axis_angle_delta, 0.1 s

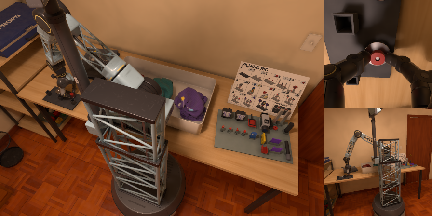R 198 658 47, 0 0 -100, 100 -3 0, 23, tips 0 -25 175, 30 109 169, 0 21 177, -30 108 170. Base. Camera -507 -310 1181, 57 22 -79, 36 -93 0

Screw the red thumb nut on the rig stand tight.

position: 0.0 0.0 0.1; rotation: 0.02 -0.02 -1.00 24.0; gripper: 0.8; thumb: 0.0 0.6 -0.2; index: 0.0 -0.8 0.5; middle: 0.0 -0.7 -0.2; ring: 0.0 0.1 -0.1
base: 0.0 0.0 0.0
